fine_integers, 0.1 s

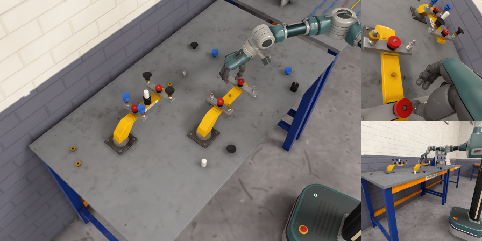R 677 -33 1002, 1 0 -100, 76 65 1, 28, tips 15 29 123, 23 72 126, 7 72 126, -10 40 66, -22 39 59. Base. Camera 361 972 2155, 29 -50 -82, -88 -48 -2
67651,-3263,100162,13029,28511,89,2809,1507,2889,12343,2343,7212,12560,652,7186,12570,-990,3981,6559,-2164,3936,5944,0,0,0

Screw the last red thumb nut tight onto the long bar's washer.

66096,-3829,100088,13020,28540,53,3672,1474,1991,12490,2340,7217,12558,649,7191,12566,-992,3981,6562,-2124,3920,5892,6,-6,-5
